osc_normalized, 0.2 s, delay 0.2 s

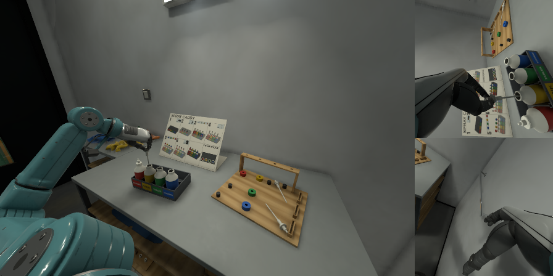R 332 -413 312, 0 0 -100, 100 0 0, 96, tips 15 -12 123, 21 106 124, 4 106 125. L 271 652 213, 31 58 -76, -92 38 -9, 0, tips 16 -35 124, 17 -55 126, 7 -45 63. Base. Head 55 21. Camera 178 77 451, 53 77 -35, 82 -57 0

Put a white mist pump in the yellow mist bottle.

[0.000, 0.000, 0.000, 0.000, 0.000, 0.000, -1.00, 0.000, 0.000, 0.000, 0.000, 0.000, 0.000, 0.000, 0.000, 0.000, -0.001, 0.002, -0.148, 0.000, 0.000, 0.000, 0.99, 0.000, 0.000, 0.000, 0.000, 0.000, 0.000, 0.000, 0.000, 0.000, 0.000, 0.000, 0.000, 0.000, 0.000]
